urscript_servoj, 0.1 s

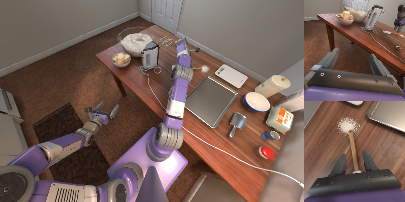R joints 52 48 2 36 131 -77 95, 295 -761 58, -37 -42 -83, -68 73 -7, 49. L joints -23 21 -11 142 128 43 10, 406 -52 100, 50 -78 -37, -83 -55 5, 94. Torso joints 20. Camera 17 -45 691, 35 -33 -88, -69 -72 0
servoj([0.9065, 0.8305, 0.0384, 0.6346, 2.2878, -1.3480, 1.6621]) # right
rq_move(121) # right
servoj([-0.4001, 0.3745, -0.2000, 2.4719, 2.2343, 0.7456, 0.1780]) # left
rq_move(0) # left
set_torso([0.020])

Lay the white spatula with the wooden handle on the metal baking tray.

servoj([0.9054, 0.8277, 0.0378, 0.6476, 2.2856, -1.3411, 1.6682]) # right
